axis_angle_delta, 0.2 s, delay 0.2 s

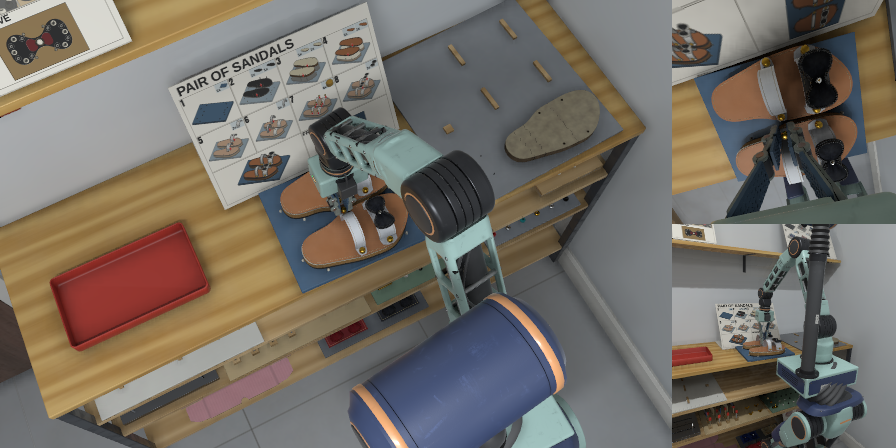R 462 53 79, 0 0 -100, -3 -100 0, 12. Base. Camera -124 277 1428, 38 -13 -92, -44 -90 -5

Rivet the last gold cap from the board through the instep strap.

position: -0.2 0.1 -0.3; rotation: 0.49 0.86 -0.14 0.1; gripper: 0.7
base: 0.0 0.0 0.0
